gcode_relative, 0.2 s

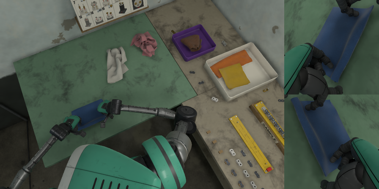R 418 -92 841, -11 -8 -99, 82 55 -14, 26, tips 15 19 124, 15 75 125, 6 44 75, -10 40 66, -21 39 60. L 419 80 842, -11 8 -99, -82 55 14, 25, tips 15 -18 124, 15 -74 125, 6 -43 74, -10 -41 66, -22 -40 59. Base. Camera -13 -105 2042, 35 -17 -92, -44 -90 0

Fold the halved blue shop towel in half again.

T1 G91 G1 X-0.3 Y0.1 Z-0.9 A0.0 B0.0 C0.0 S26.0
T2 G91 G1 X-0.6 Y0.1 Z-1.1 A0.0 B0.0 C0.0 S26.6
T2 M100 (index) -0.1 -1.3 -0.1
